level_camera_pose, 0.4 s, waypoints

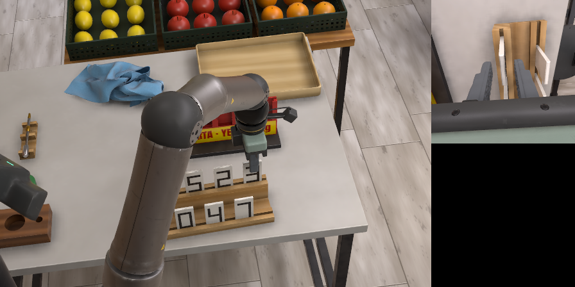R 18 1221 1061, 0 100 0, 17 0 -99, 28. Camera 1356, -4 74 68, 100 6 0
R505805515500600500517500401028

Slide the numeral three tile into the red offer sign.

R505805515500600500518500402001
